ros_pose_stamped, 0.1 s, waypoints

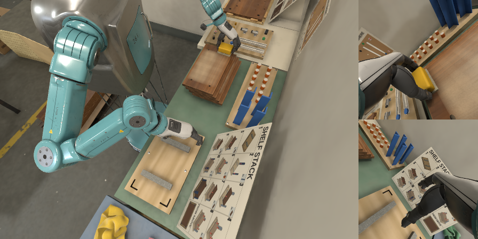R 344 -375 213, 0 0 -100, 100 0 0, 96, tips 15 -12 123, 21 106 124, 4 106 125. L 503 176 117, 3 -1 -100, -95 32 -3, 63, tips 15 -3 125, 21 -80 126, 4 -81 126. Base. Camera 404 -595 808, -12 44 -89, 99 14 -6
right_pose: {position: {x: 0.3443, y: -0.3751, z: 0.2128}, orientation: {x: 0.707, y: 0.707, z: 0.000, w: 0.000}}
right_gripper: {position: 0.0960}
right_thumb: {thumb_x: 0.0150, thumb_y: -0.0119, thumb_z: 0.1231}
right_index: {index_x: 0.0212, index_y: 0.1056, index_z: 0.1243}
right_middle: {middle_x: 0.0040, middle_y: 0.1062, middle_z: 0.1253}
left_pose: {position: {x: 0.5027, y: 0.1759, z: 0.1175}, orientation: {x: -0.581, y: 0.814, z: -0.013, w: 0.008}}
left_gripper: {position: 0.0627}
left_thumb: {thumb_x: 0.0152, thumb_y: -0.0025, thumb_z: 0.1251}
left_index: {index_x: 0.0211, index_y: -0.0797, index_z: 0.1255}
left_middle: {middle_x: 0.0040, middle_y: -0.0807, middle_z: 0.1256}
base: {forward: 0.0000, left: 0.0000, turn_left: 0.000}

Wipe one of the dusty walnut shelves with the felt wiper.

right_pose: {position: {x: 0.3447, y: -0.3749, z: 0.2127}, orientation: {x: 0.707, y: 0.707, z: 0.000, w: 0.000}}
left_pose: {position: {x: 0.5039, y: 0.1816, z: 0.1145}, orientation: {x: -0.583, y: 0.812, z: -0.011, w: 0.007}}
left_gripper: {position: 0.0485}
left_thumb: {thumb_x: 0.0167, thumb_y: -0.0264, thumb_z: 0.1242}
left_index: {index_x: 0.0206, index_y: -0.0629, index_z: 0.1228}
left_middle: {middle_x: 0.0040, middle_y: -0.0729, middle_z: 0.1246}
